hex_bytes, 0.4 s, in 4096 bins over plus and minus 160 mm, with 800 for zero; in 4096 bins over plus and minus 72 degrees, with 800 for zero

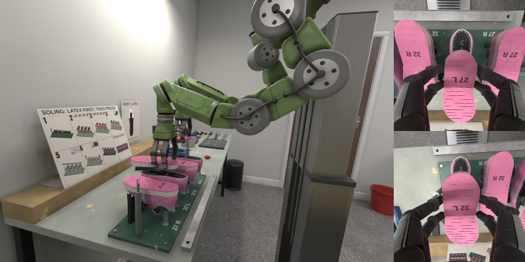R -59 197 852, 1 100 0, -27 0 -96, 59, tips 19 -35 147, 18 41 147, -18 42 147, -18 -37 147. L -107 244 644, 1 100 -1, -27 0 -96, 54, tips 18 37 146, 18 -33 146, -18 -36 146, -18 36 146. Base. Camera 1219, 1 18 98, 100 -5 0

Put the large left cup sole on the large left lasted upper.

8538107DC8017F9800A5280080080080080080080080080080080080084F8107E18017F9800B108008008008008008008008008008008008007E9806800
